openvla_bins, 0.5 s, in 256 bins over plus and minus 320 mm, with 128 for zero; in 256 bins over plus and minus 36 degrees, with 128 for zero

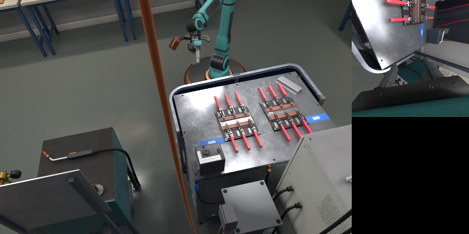R 125 -347 1656, 4 100 8, 22 7 -97, 69. Base. Camera 1340, -9 -63 -77

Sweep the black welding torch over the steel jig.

128 128 128 128 128 128 159 127 118 128
